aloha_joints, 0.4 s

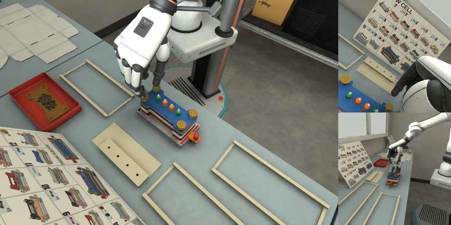R joints -50 3 110 -43 46 41, 472 406 145, 0 0 -100, 96 29 0, 18, tips 21 39 177, 22 94 178, 9 62 105, -14 57 93, -30 56 84. Torso joints 428. Base. Camera 632 753 561, -32 -48 -82, -85 53 2
[-0.874, 0.056, 1.912, -0.757, 0.803, 0.713, 0.13, 0.021, 0.039, 0.177, 0.022, 0.094, 0.178, 0.009, 0.062, 0.105, -0.014, 0.057, 0.093, -0.030, 0.056, 0.084, 0.428, 0.000, 0.000, 0.000]

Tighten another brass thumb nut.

[-0.821, 0.049, 1.919, -0.234, 0.614, -0.037, 0.13, 0.021, 0.039, 0.177, 0.021, 0.094, 0.178, 0.009, 0.062, 0.105, -0.014, 0.057, 0.093, -0.030, 0.056, 0.084, 0.428, 0.000, 0.000, 0.000]
